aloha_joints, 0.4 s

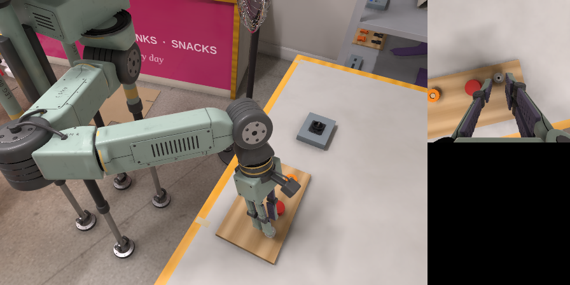R joints 74 99 -84 116 -95 82 56, 719 -130 58, 30 -8 -95, -21 -98 1, 26. Torso joints 559. Base. Camera 782 -467 664, -33 58 -74, 87 49 -1
[1.288, 1.727, -1.467, 2.031, -1.657, 1.426, 0.983, 0.22, 0.559, 0.000, 0.000, 0.000]

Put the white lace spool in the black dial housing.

[1.179, 1.728, -1.490, 1.816, -1.482, 1.542, 0.852, 0.22, 0.559, 0.000, 0.000, 0.000]
